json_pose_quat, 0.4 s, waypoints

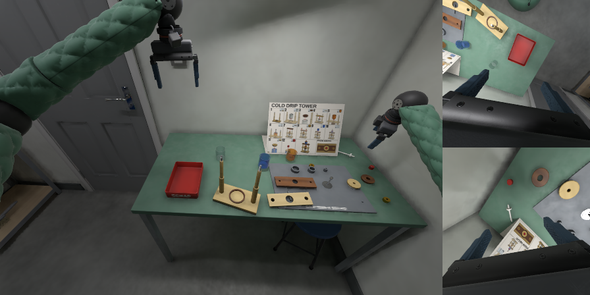R 700 -801 216, 26 -15 -95, -69 66 -30, 110. L 728 60 493, 0 0 -100, 0 100 0, 110. Base. Camera 148 -15 688, 76 -9 -64, -12 -99 0
{"right": {"position": [0.700, -0.801, 0.216], "rotation": [0.091, -0.395, 0.906, -0.124], "gripper": 0.110}, "left": {"position": [0.728, 0.060, 0.493], "rotation": [0.001, 0.000, -1.000, -0.001], "gripper": 0.110}, "base": [0.000, 0.000, 0.000]}

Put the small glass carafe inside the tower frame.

{"right": {"position": [0.621, -0.821, 0.150], "rotation": [0.001, -0.364, 0.931, 0.001]}, "left": {"position": [0.729, 0.061, 0.493]}}
